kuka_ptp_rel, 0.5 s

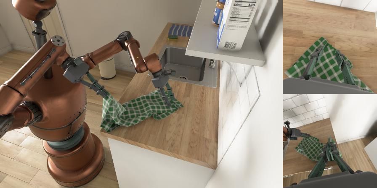R joints 148 70 -73 113 -85 96 76, 524 -99 1173, 75 0 -66, 0 -100 0, 2. L joints 123 62 -88 97 92 -71 -127, 804 155 976, 47 -8 -88, -17 -99 0, 50. Torso joints 177. Camera 895 -621 1721, -25 70 -67, 95 33 -1

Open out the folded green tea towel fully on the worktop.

R: PTP_REL {A1 -0.12, A2 0.01, A3 -0.05, A4 0.09, A5 -0.06, A6 -0.10, A7 0.06}
R: GRIP(0.0)
L: PTP_REL {A1 -0.99, A2 0.05, A3 -0.60, A4 0.59, A5 -0.78, A6 1.77, A7 0.10}
SET_torso({t1 0.8})
